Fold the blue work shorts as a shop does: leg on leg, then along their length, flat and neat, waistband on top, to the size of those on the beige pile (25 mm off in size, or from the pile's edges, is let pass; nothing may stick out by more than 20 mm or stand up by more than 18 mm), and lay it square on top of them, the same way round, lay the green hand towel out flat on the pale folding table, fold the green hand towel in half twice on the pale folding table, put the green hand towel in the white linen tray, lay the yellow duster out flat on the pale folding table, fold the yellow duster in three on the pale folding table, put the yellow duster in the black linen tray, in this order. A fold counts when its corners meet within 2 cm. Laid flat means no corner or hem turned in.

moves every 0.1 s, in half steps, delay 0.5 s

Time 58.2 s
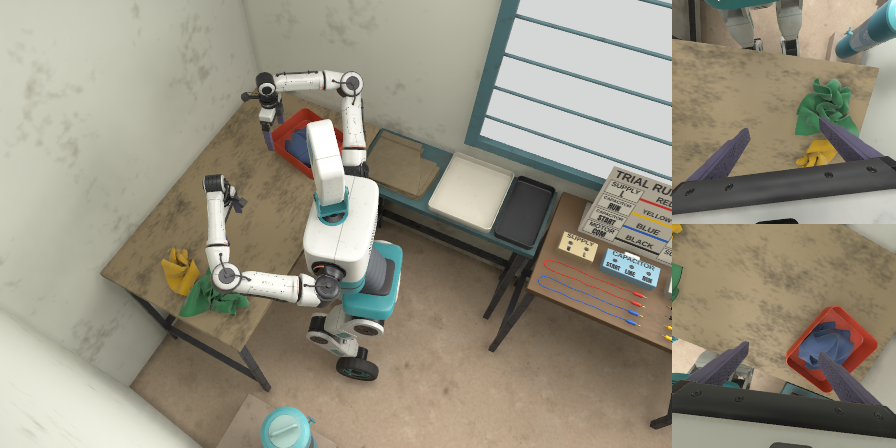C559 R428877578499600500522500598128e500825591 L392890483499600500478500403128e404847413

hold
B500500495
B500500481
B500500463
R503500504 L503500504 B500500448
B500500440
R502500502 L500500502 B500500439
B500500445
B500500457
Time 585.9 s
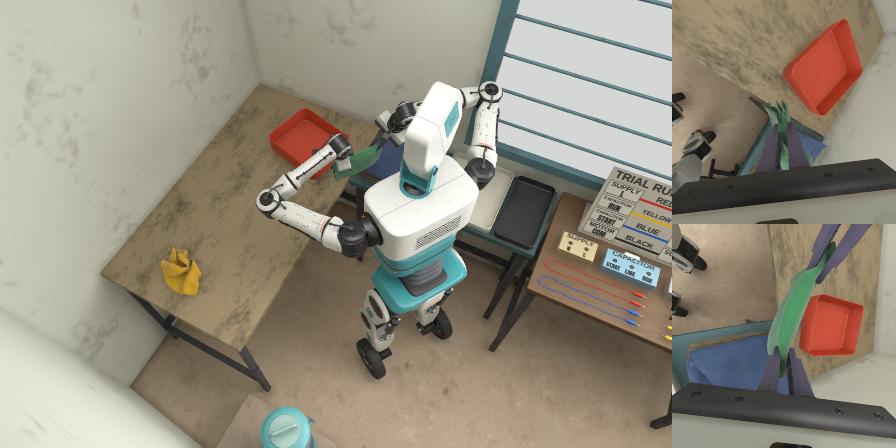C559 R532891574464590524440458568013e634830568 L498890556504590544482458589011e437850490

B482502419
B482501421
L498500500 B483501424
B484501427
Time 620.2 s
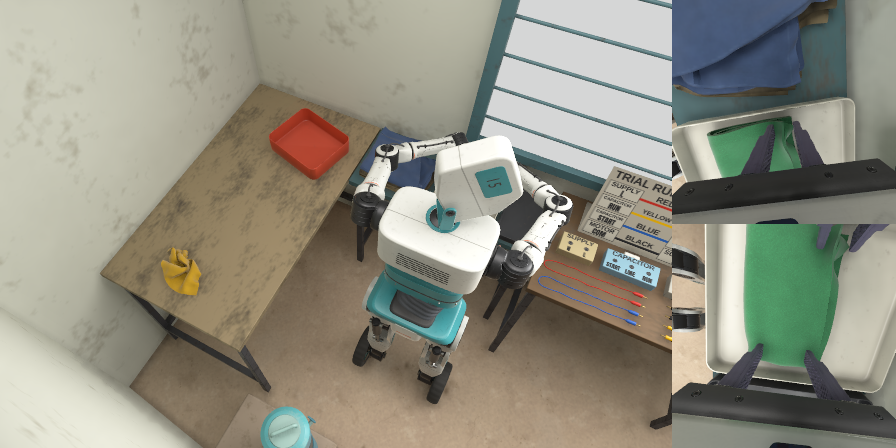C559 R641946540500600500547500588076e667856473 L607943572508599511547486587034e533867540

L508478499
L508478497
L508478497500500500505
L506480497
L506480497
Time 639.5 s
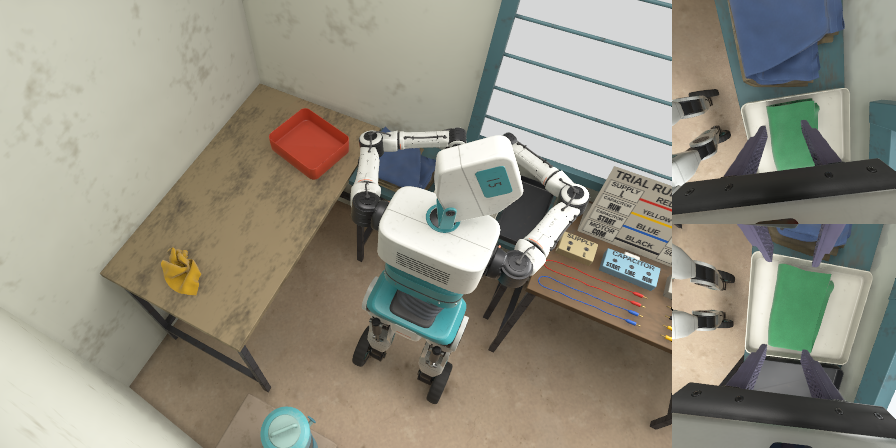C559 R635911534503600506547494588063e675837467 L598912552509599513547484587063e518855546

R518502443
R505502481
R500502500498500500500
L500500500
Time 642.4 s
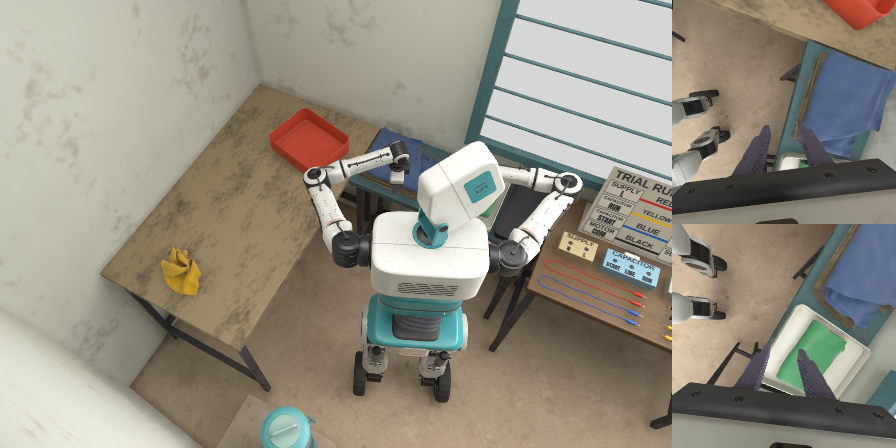C559 R595912522500598517503483598050e665835483 L536911536502599517504483598050e466854498

B477498584
R500500500 B476499584
B476499584
B477498583
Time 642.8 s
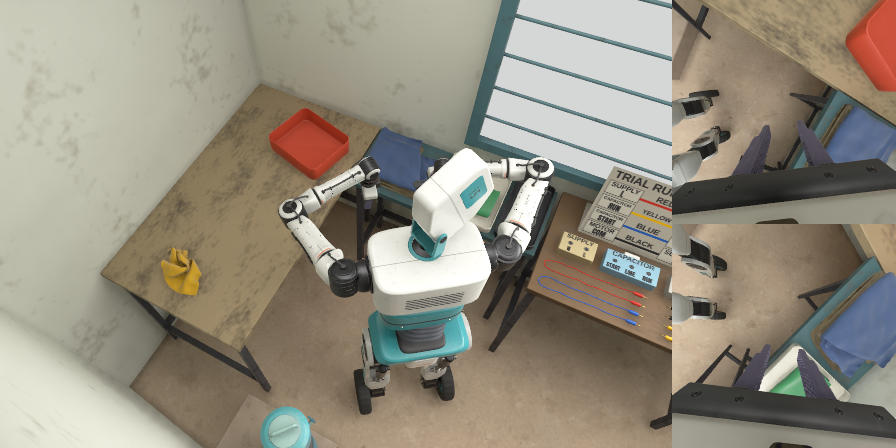C559 R569912519496599517479483596050e645835498 L507911518498599517480483596050e448854464

B478498581
B478498578
B479499575
B480499572
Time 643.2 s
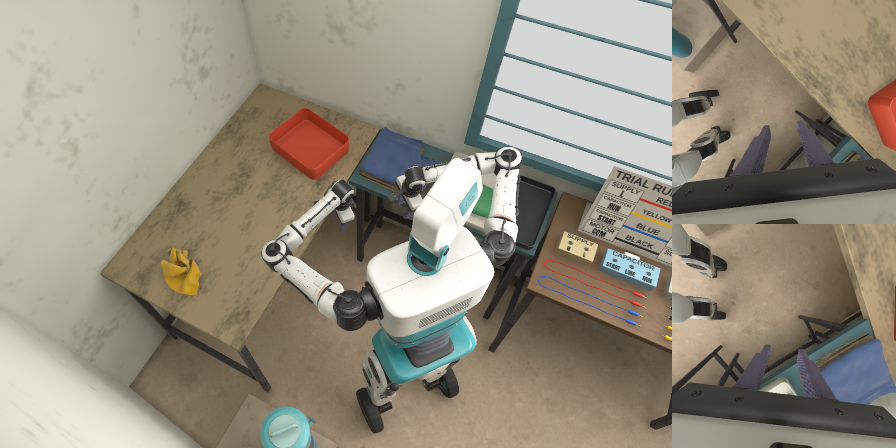C559 R542912508492599515456483588050e622835508 L483910492493598516456483588050e440854425

B481499568
B482499563
B483499558
B485499554
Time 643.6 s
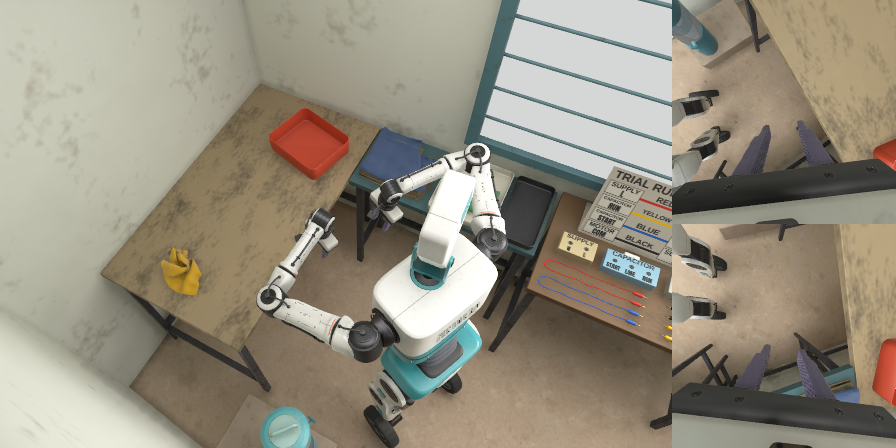C559 R521912493488598513436483575050e598835512 L467910463490598514436483575050e441854387

B487499549
L500500502 B488499542
R500500502 B490500536
R502500502 B492500530
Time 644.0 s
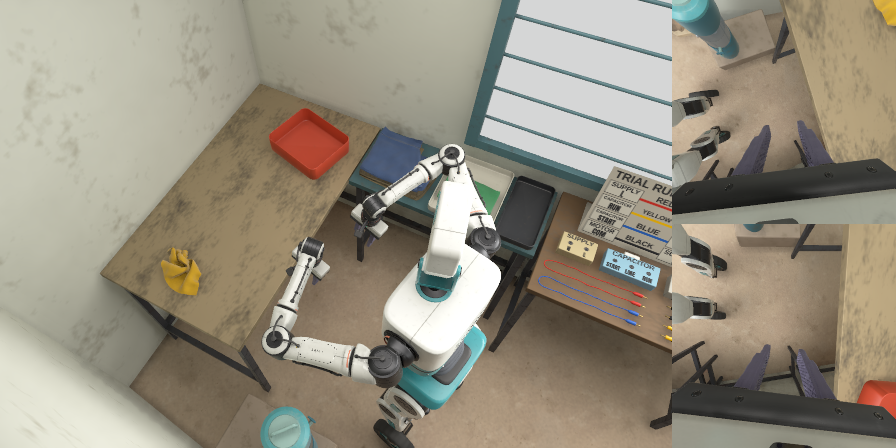C559 R507912477486598510423483561050e579835510 L460910437487598512423483561050e449854358

B494500523
B495500516
R502506502 L503506504 B497500510
B500500504
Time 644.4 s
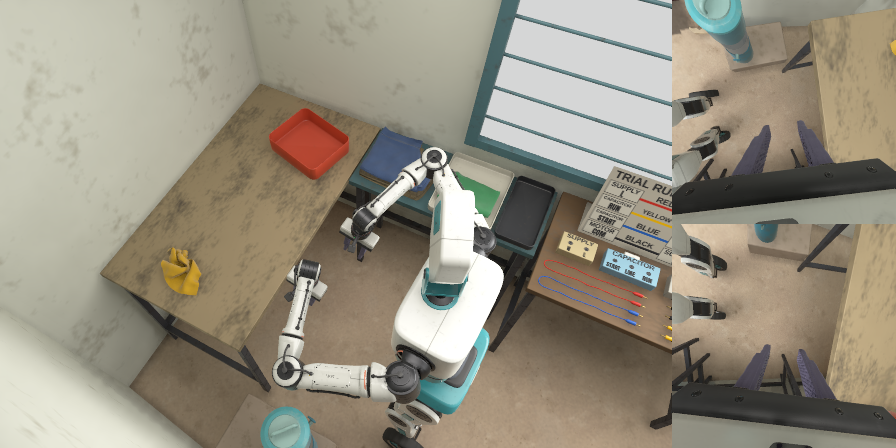C559 R499912465485598508415483550050e566835507 L458910419486598510415483550050e458854339

B507500500
L498500500 B516500499
B526500500
B536500501
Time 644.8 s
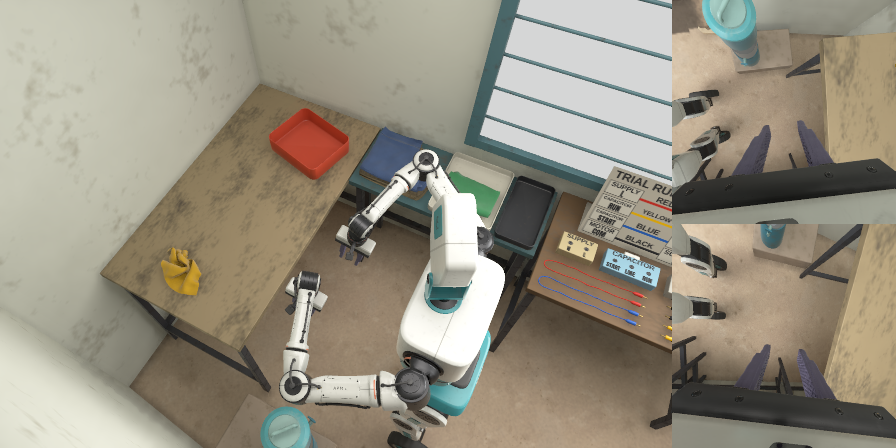C559 R496912459484598508413482545050e561835506 L458911412485598509413483546050e462854332

B544500501
B551500500
B558500500
B563500500
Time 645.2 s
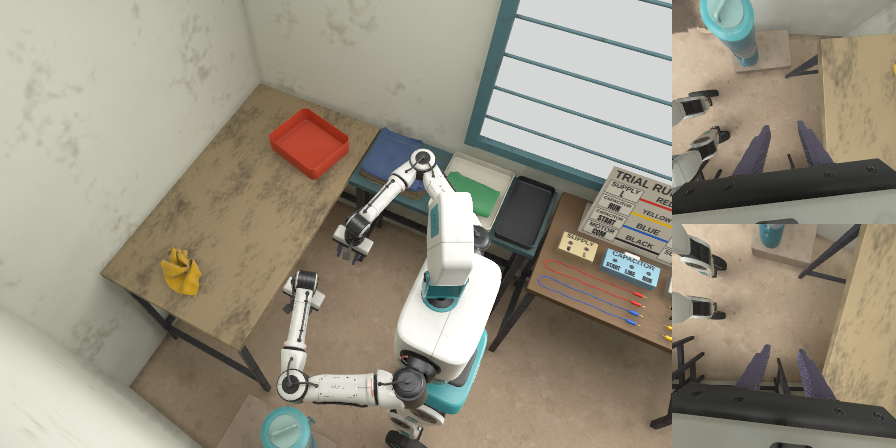C559 R491912462484598508413482545050e556835509 L452911415485598509413483546050e456855335

B566500500
B567500500
B567500500
B566500500
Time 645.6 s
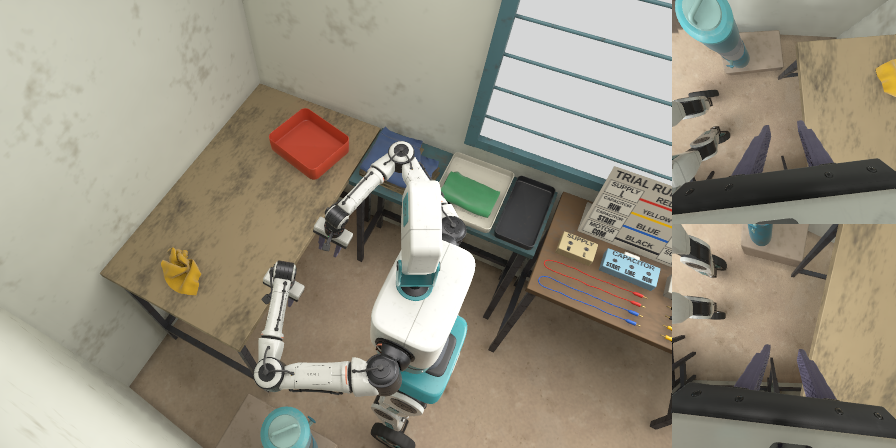C559 R472912472484598508413482545050e536835519 L433911424485598509413483546050e437855345

B564500500
B559500500
B553500500
B547500501
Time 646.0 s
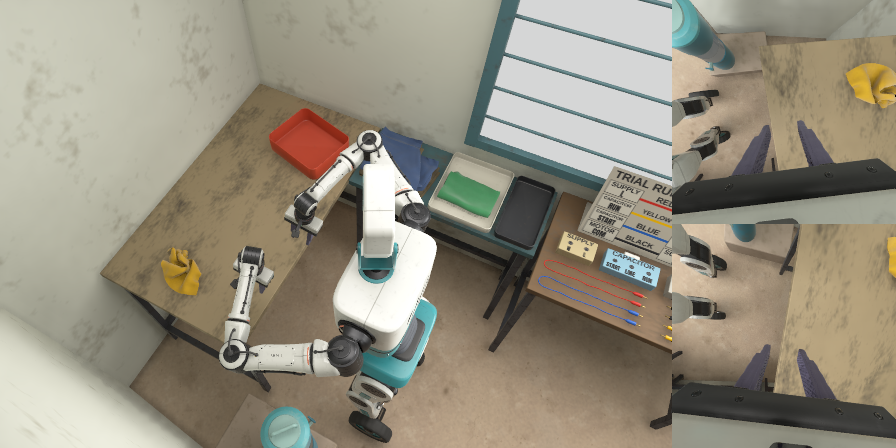C559 R445912486484598508413483545050e510835532 L407911438485599509413483546050e411855358

B539500501
B530500500
B520500500
B510500500
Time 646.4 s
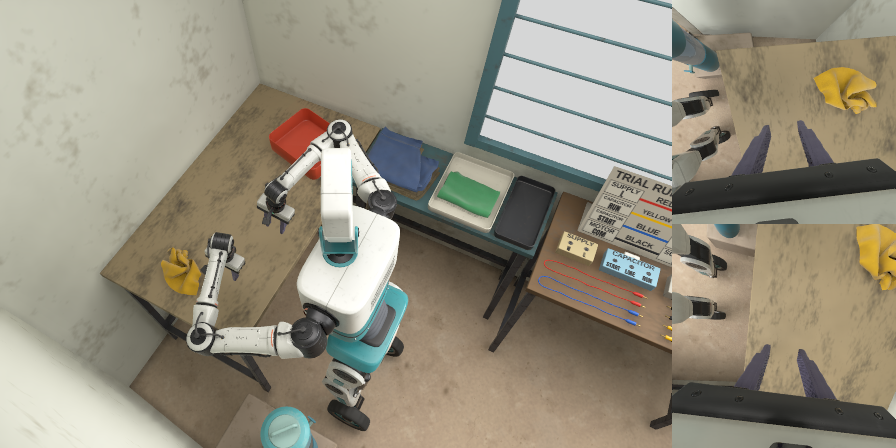C559 R422912498484598507413483545050e487835544 L383911450485599509413483546050e388855370

hold
hold
hold
hold
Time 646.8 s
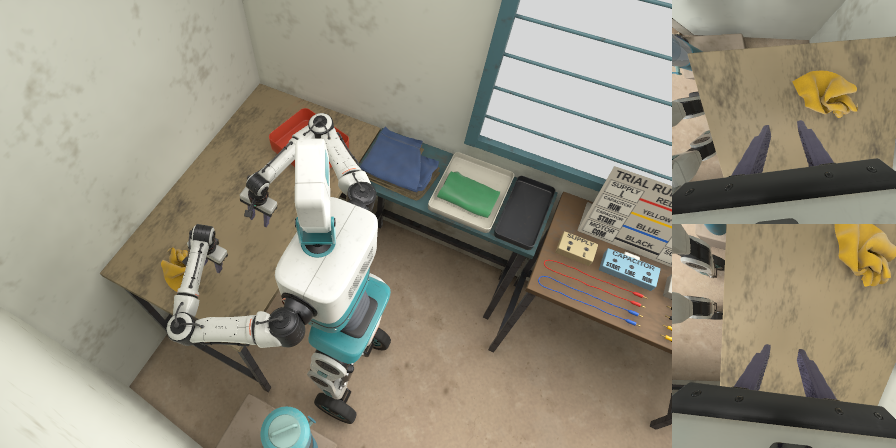C559 R409912504484599507412483545050e474835550 L371911456486599509413483546050e375855376

L496504499500502500503
L481522493498510498500
L463546485495518495500
L453558483495522493500
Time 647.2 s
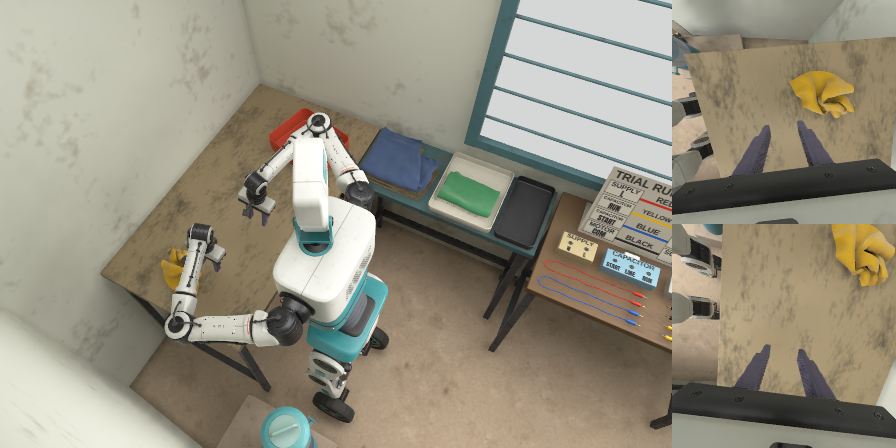C559 R409912504484598507413482545050e474835550 L371911456485599509413483546050e375855377

L453562483497524494493
L453560485497524494500
L453560485495524495492
L453558485495524497500
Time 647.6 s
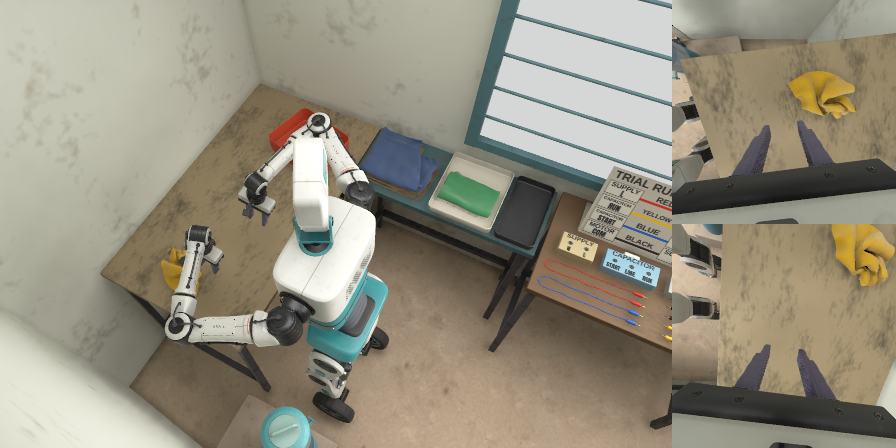C559 R409912504484598507413482545050e474835550 L367916455488599508416485552053e375856375

L453560483495522497500
L453558483497522496500
L455554484497522496500
L472534490498514498500
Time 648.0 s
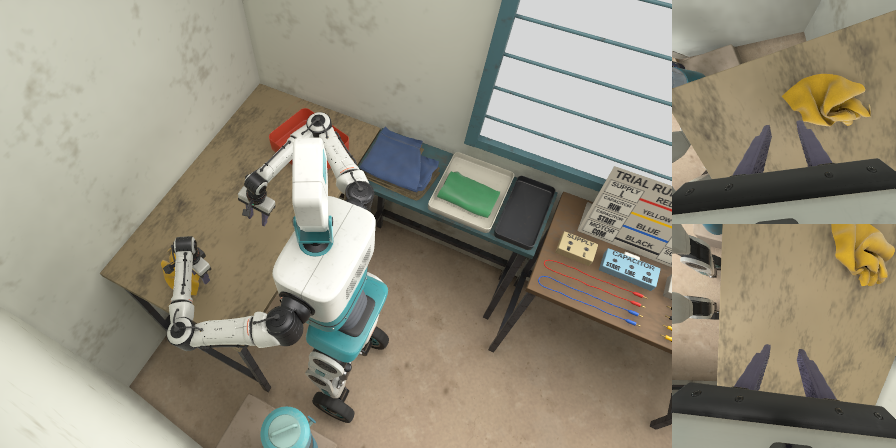C559 R409912504484598508413482545050e474835550 L356929451494600506426492567045e376861374

hold
hold
L500500500
L500502500500500500500
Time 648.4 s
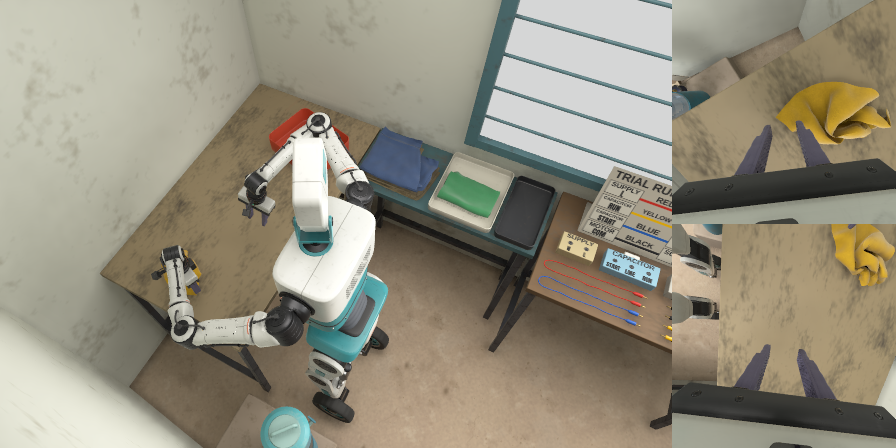C559 R409912504484598508413482545050e474835550 L346942447499600504438496579045e377865377

L500508500
L502514502
L502518502
L502518500
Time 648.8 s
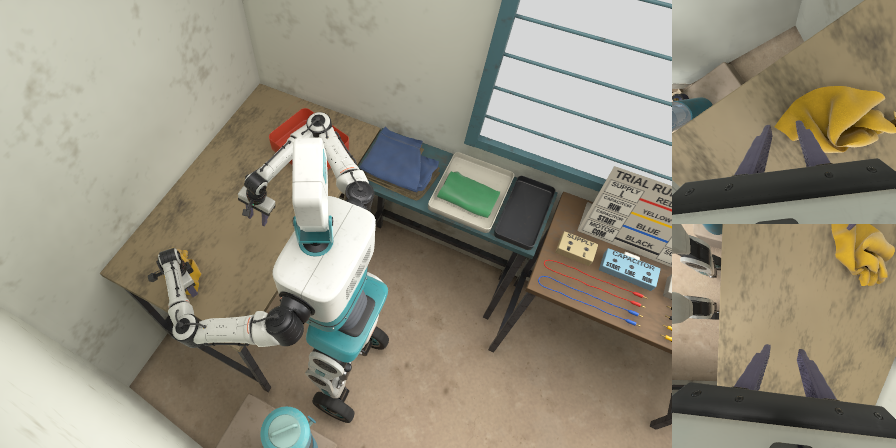C559 R409912504484598508413482545050e474835550 L345943447499600503440497580045e377865378

L502516498
L502516498
hold
hold
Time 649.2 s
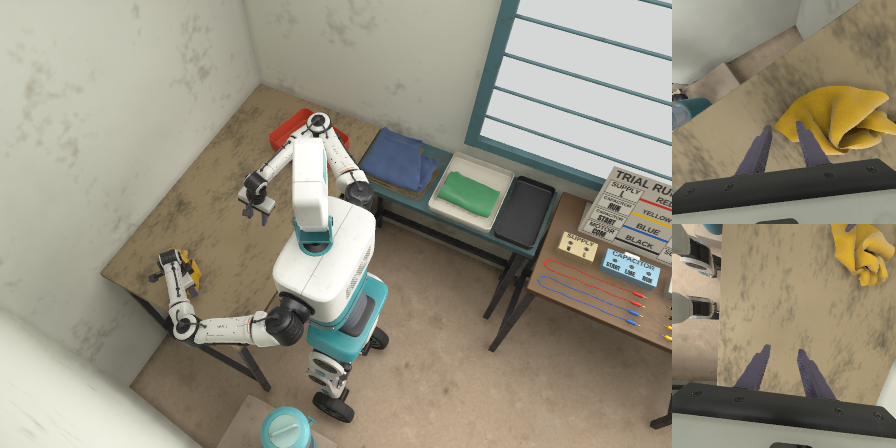C559 R409912504484598507413483545050e474835550 L345946447499600503440497580045e378866379

L500500500500500500497
L500500500500500500496
L500500500500500500509
hold
